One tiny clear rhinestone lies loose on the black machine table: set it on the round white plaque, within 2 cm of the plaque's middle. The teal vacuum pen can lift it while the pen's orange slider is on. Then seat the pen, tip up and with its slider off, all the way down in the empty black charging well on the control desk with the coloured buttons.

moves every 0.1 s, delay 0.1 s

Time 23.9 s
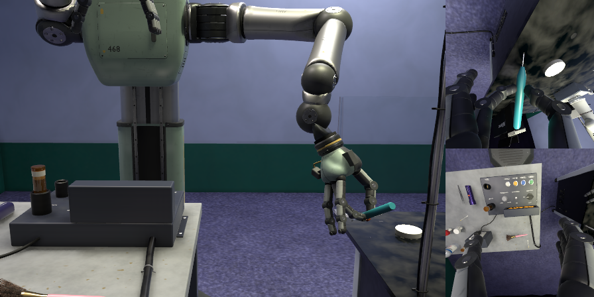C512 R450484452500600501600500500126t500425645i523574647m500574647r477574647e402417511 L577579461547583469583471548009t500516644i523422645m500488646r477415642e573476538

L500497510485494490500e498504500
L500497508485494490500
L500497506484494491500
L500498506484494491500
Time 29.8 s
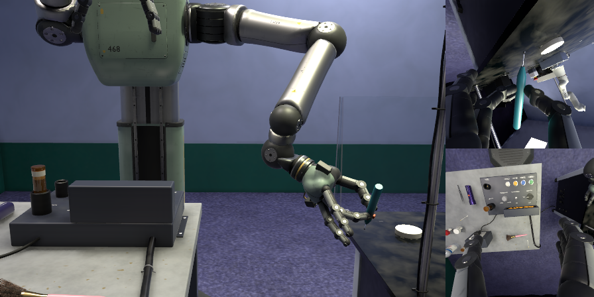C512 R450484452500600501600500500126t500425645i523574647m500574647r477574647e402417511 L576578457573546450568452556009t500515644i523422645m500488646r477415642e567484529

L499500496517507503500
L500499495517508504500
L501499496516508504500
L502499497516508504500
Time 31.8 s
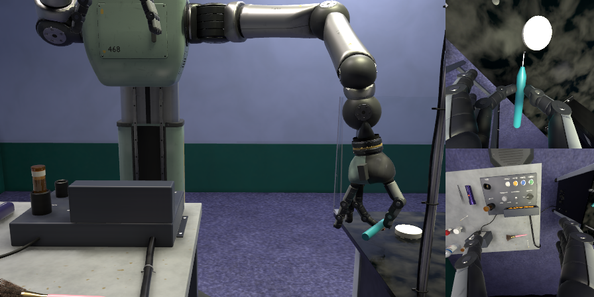C512 R450484452500600501600500500126t500425645i523574647m500574647r477574647e402417511 L584582456517598491573481435009t500515644i523422645m500488646r477415642e567474526

L502503506509516503500
L502503506509516503500
L502503506508516502500
L501503506507515501500
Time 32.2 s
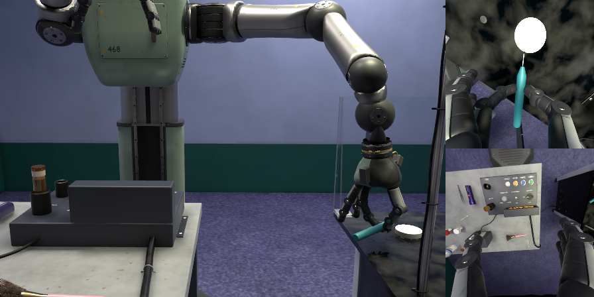C512 R450484452500600501600500500126t500425645i523574647m500574647r477574647e402417511 L585585458511599501555494417009t500515644i523422645m500488646r477415642e563475521

L501502506507514501500e489510486
L500503505506511501500e489513490
L500506505504509501500
L499506503502506501500
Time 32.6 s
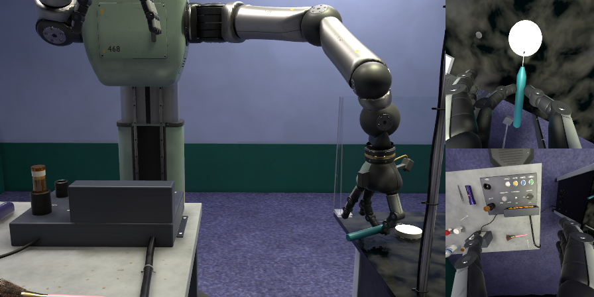C512 R450484452500600501600500500126t500425645i523574647m500574647r477574647e402417511 L585587460510599508539503408009t500515644i523422645m500488646r477415642e560478517

L500503502501503500500
L499500502
hold
hold
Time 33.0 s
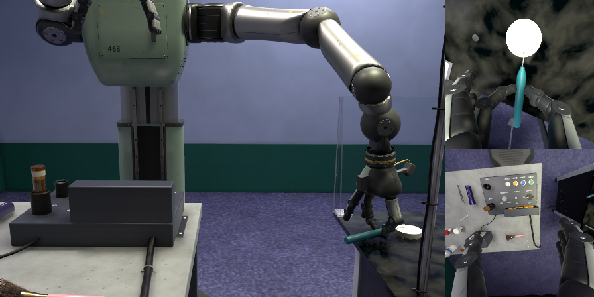C512 R450484452500600501600500500126t500425645i523574647m500574647r477574647e402417511 L586588460510599508537504407009t500515644i523422645m500488646r477415642e559479516

hold
L498499502499500502500
L498501502499500504500
L499502503
L498503502
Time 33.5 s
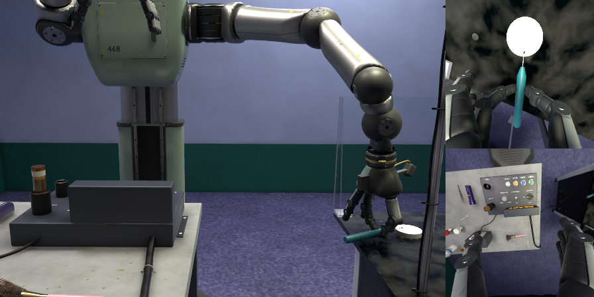C512 R450484452500600501600500500126t500425645i523574647m500574647r477574647e402417511 L585589460507599508537504407009t500515644i523422645m500488646r477415642e560479517

L498504501
L499498501
hold
hold
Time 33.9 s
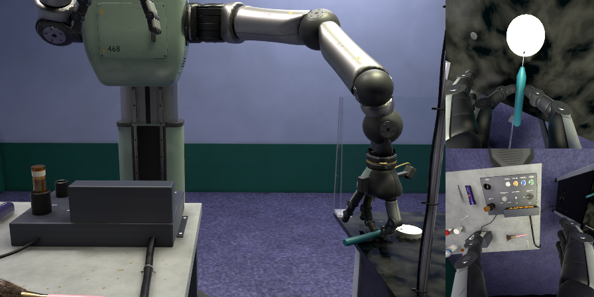C512 R450484452500600501600500500126t500425645i523574647m500574647r477574647e402417511 L585589461507599507537504407009t500515644i523422645m500488646r477415642e560480517

hold
hold
hold
L499500501
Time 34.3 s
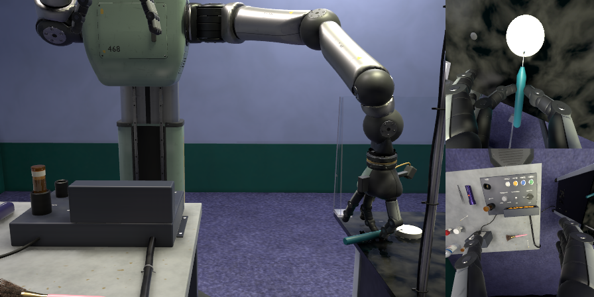C512 R450484452500600501600500500126t500425645i523574647m500574647r477574647e402417511 L585590460507599507537504407009t500515644i523422645m500488646r477415642e560480517

L499502501
hold
L499501502
hold
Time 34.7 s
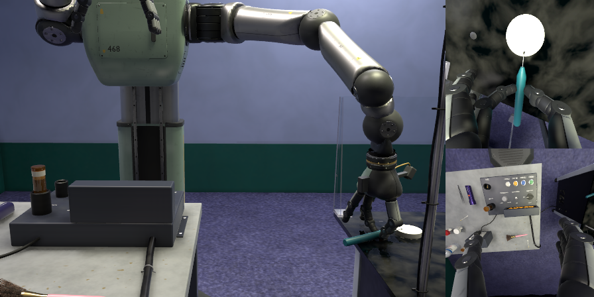C512 R450484452500600501600500500126t500425645i523574647m500574647r477574647e402417511 L585590460507599507537504407009t500515644i523422645m500488646r477415642e559480517

Lt500486494m500521491
hold
hold
L499502502
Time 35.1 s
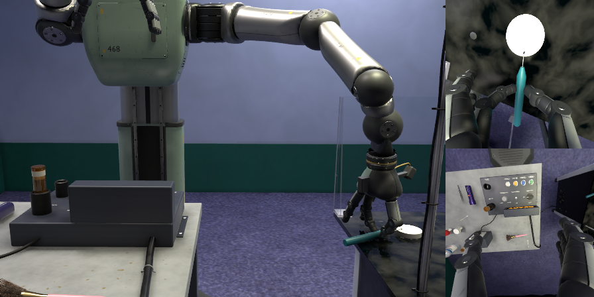C512 R450484452500600501600500500126t500425645i523574647m500574647r477574647e402417511 L585590460507599507537504407009t500515644i523422645m500488646r477415642e559480517

hold
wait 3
L500502502
L502502503
L503502503
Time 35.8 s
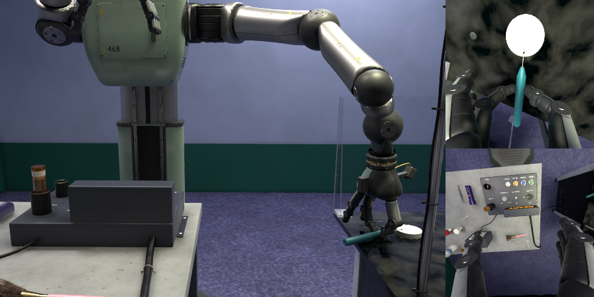C512 R450484452500600501600500500126t500425645i523574647m500574647r477574647e402417511 L585590460507600507537504407009t500515644i523422645m500488646r477415642e559480517

L504502504
L503502504
L503502503
hold
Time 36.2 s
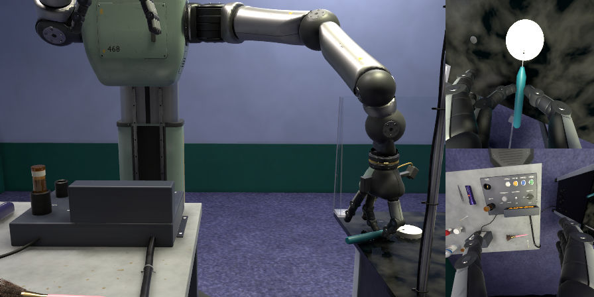C512 R450484452500600501600500500126t500425645i523574647m500574647r477574647e402417511 L587590461507600507537504407009t500515644i523422645m500488646r477415642e560480517

hold
hold
L499498502
L498492502
L494483500498499501500
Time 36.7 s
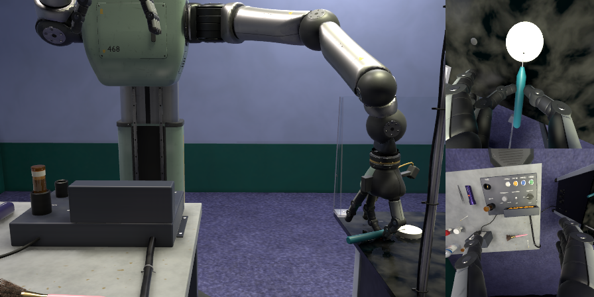C512 R450484452500600501600500500126t500425645i523574647m500574647r477574647e402417511 L587589461507599507537504407009t500515644i523422645m500488646r477415642e560480517

L487475497497499502500
L473473492494498504500
L459474486491496507500
L453477487491493511500
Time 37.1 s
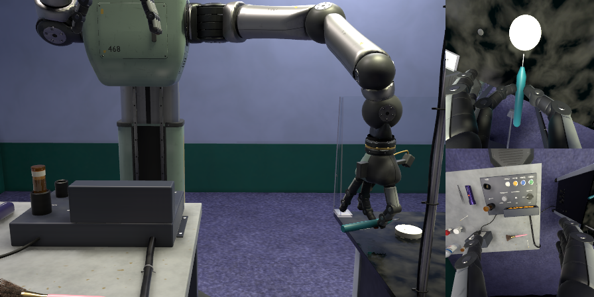C512 R450484452500600501600500500126t500425645i523574647m500574647r477574647e402417511 L581581459503600502538501408009t500515644i523422645m500488647r477415642e564475522

L452478488492492514500
L453480491494492515500
L454481495496491516500
L455483499498490517500
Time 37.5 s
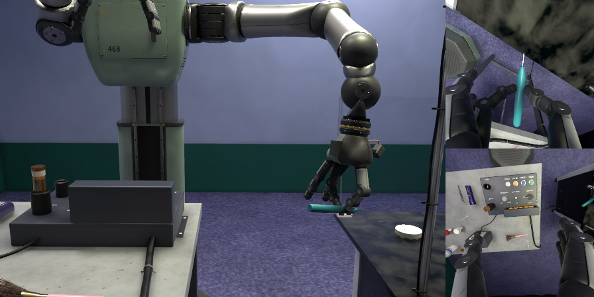C512 R450484452500600501600500500126t500425645i523574647m500574647r477574647e402417511 L558571452483598489550499414009t500515644i523422645m500488647r477415642e570473531

L457484501500490517500
L458485503501490517500e504500506
L459485505502489516500
L461486507503489516500
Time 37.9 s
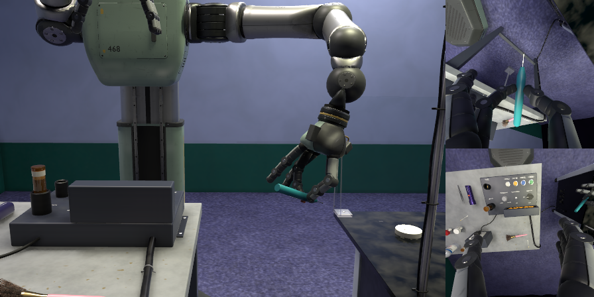C512 R450484452500600501600500500126t500425645i523574647m500574647r477574647e402417511 L541565452464592485561510421009t500515644i523422645m500488647r477415642e572473534

L462488509504490516500
L462488509505490516500
L463489510505490515500
L464490511506490515500
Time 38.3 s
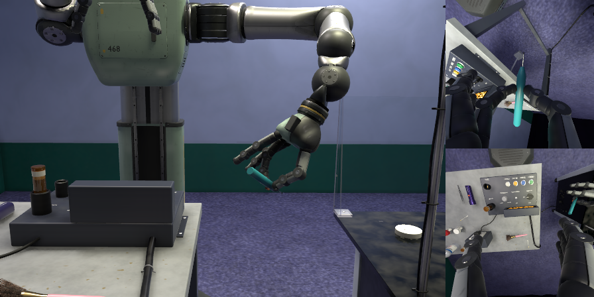C512 R450484452500600501600500500126t500425645i523574647m500574647r477574647e402417511 L524559455446583482568530433009t500515644i523422645m500488647r477415642e574475539

L465490511507490515500
L465490511507490515500t500487495m500522489
L466491512508490514500
L467491512508490514500
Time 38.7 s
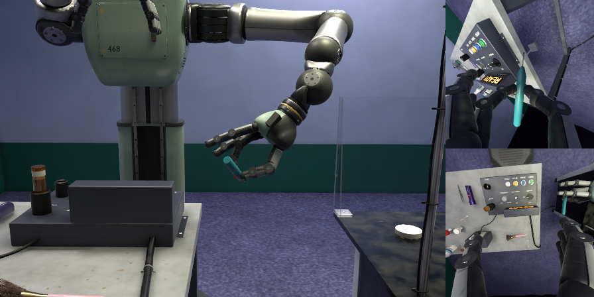C512 R450484452500600501600500500126t500425645i523574647m500574647r477574647e402417511 L507555460431569480568554450009t500515644i523422645m500488646r477415642e576478544

L467492512509490514500
L468492512509490514500
L468492511509490513500
L469492511509490513500
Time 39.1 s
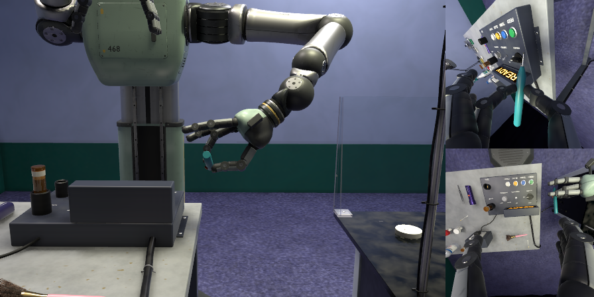C512 R450484452500600501600500500126t500425645i523574647m500574647r477574647e402417511 L492551464421557478561573469009t500515644i523422645m500488646r477415642e576480547

L469493512510491513500
L471494511510491513500e499504498
L471493510510491513500
L471493510510491513500
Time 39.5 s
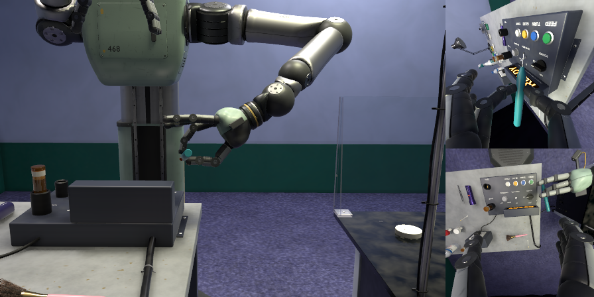C512 R450484452500600501600500500126t500425645i523574647m500574647r477574647e402417511 L481549468415546474550585487009t500515644i523422645m500488646r477415642e576481548

L471494511511491513500
L472494511511491513500
L473495509511491513500
L473495509511491513500
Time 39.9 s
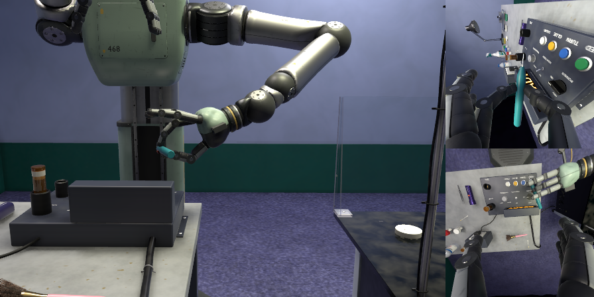C512 R450484452500600501600500500126t500425645i523574647m500574647r477574647e402417511 L467546472411532468531595511009t500515644i523422645m500489646r477415642e575486547

L473495509511492512500
L474495509511492512500
L474495508511492513500
L475496507511491513500
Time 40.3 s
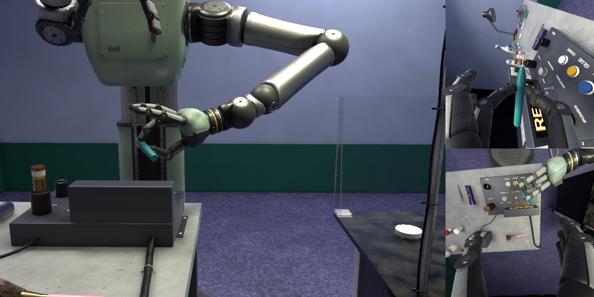C512 R450484452500600501600500500126t500425645i523574647m500574647r477574647e402417511 L456544475410521462510595530009t500515644i523422645m500489646r477415642e573493544

L475495507511492513500e491517490
L476496507512492512500
L476496506512492512500
L476496506511492513500
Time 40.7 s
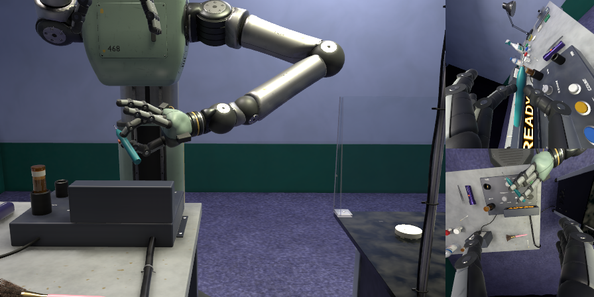C512 R450484452500600501600500500126t500425645i523574647m500574647r477574647e402417511 L445542477412512453487587547009t500515644i523422645m500489646r477415642e569501541

L476496506511492513500
L477496506511493513500
L478496505511493513500
L477497505511492513500
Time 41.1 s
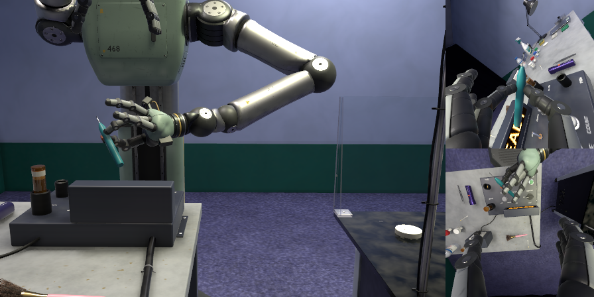C512 R450484452500600501600500500126t500425645i523574647m500574647r477574647e402417511 L436541479416504446467576557009t500515644i523422645m500489646r477415642e564509539

L477497504511492513500e478528494
L478496504511493513500e477527494
L478496504511493513500
L478497504511493513500
